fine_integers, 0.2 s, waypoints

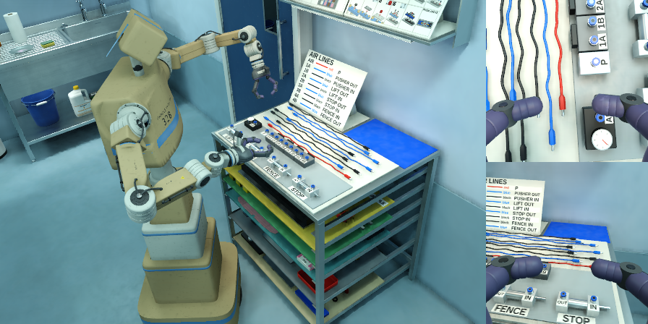R 479 -206 301, 74 66 -14, 67 -74 0, 40, tips 0 -28 130, 0 28 131. L 484 361 193, 23 -38 -90, -84 -55 1, 41, tips 0 29 130, 0 -28 131. Base. Camera 540 -1506 1157, -9 81 -58, 99 4 -10
47946,-20577,30112,-19300,-7416,-16811,3980,0,-2834,13033,0,2806,13065,48359,36106,19255,25144,-13591,5772,4074,0,2910,13042,0,-2824,13117,0,0,0

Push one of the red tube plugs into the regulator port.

48017,-20613,30099,-19292,-7413,-16803,4004,0,-2817,13025,0,2833,13075,48648,37491,13522,26413,-14158,3520,4049,0,2899,13034,0,-2843,13126,9,-7,-3
